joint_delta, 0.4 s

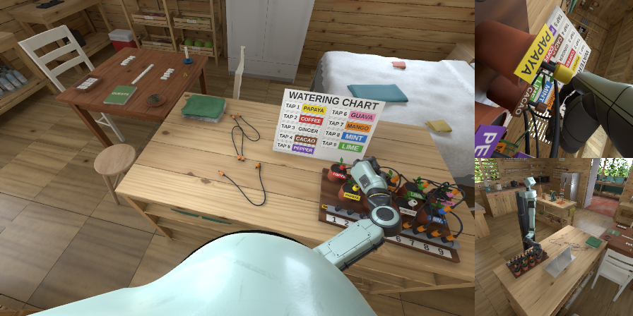R joints 48 15 96 65 -55 -138, 648 -391 969, 78 -60 -19, 62 78 7, 1, tips 21 40 129, 26 67 131, 8 54 76, -13 52 67. Torso joints 602. Base. Camera 102 18 1575, 59 15 -79, 25 -97 0

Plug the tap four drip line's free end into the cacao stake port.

R501500499502499498499t503513495i501489495m500499501r500500500 B500500500
